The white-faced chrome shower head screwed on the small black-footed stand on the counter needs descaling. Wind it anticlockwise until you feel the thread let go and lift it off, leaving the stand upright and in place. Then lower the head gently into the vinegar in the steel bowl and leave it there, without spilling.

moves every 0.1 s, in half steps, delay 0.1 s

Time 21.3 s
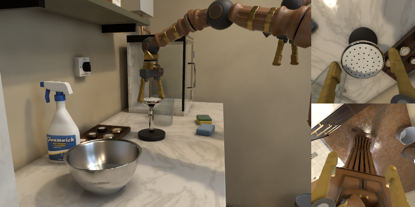C512 R626511477500600500587500549100e693433502 L496548489501600500417501445100e556468442

L519508483500648496500
L519506483500648496500
L519508481500648496500
L519508481500650496500
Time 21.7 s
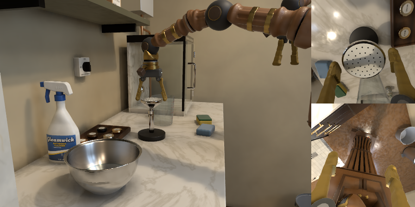C512 R626511477500600500587500549100e694433502 L496548489501600500405501530100e555468441

L519512483500646496500
L519520483500632498500
L519528483500612498500
L519530483500582498500
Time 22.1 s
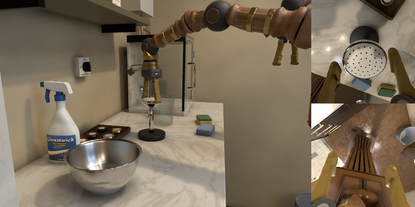C512 R626511477500600500587500549100e694433502 L496549489502600499461501592100e553469439

L519528483498556498480
L519522483
hold
L521516477496504496500
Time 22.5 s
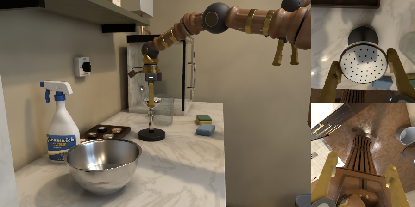C512 R626511477500600500587500549100e694433502 L496552490501600500500500600093e552471438

L521518477496496496500
L521522477496480496500
L521526475496456496500
L521526475494420496500
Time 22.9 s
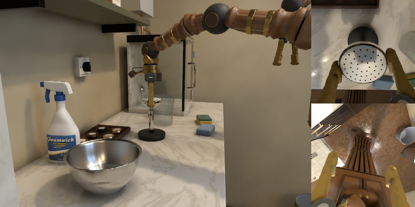C512 R626511477500600500587500549100e693433502 L496552490501600500498500600092e552472438

L521526475494388496500
L521526475494366498500
L521526475494358498500
L521526475494356496500
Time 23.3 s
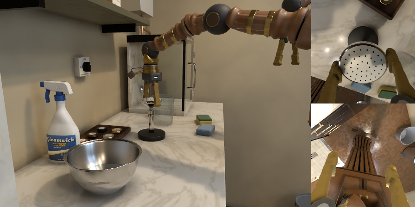C512 R627511476500600500587500549100e693433502 L496551490501600501445500583092e553472439

L521526475494356496500
L521528475494356496500
L521528475494356496500
L521528475494356496500
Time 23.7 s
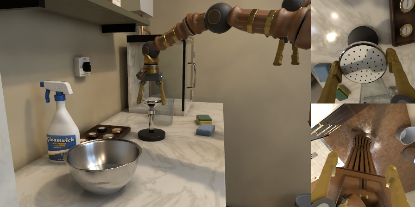C512 R627511476500600500587500549100e693433502 L496551490500600501401500514092e554471441

L519526475494356494500
L519526473494356494500
L519526473494356494500
L519528473494354494500
